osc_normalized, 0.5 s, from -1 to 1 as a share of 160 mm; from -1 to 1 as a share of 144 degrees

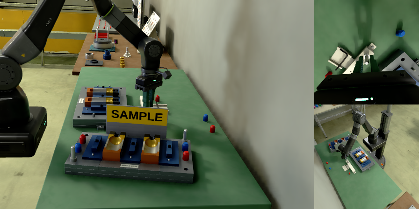R 566 74 917, 1 0 -100, -70 -71 0, 20. Base. Camera 423 -1146 1412, 13 92 -37, 99 -12 6

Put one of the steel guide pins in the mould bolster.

[0.000, -0.002, 0.057, 0.000, 0.000, 0.000, 1.00, 0.000, 0.000, 0.000]
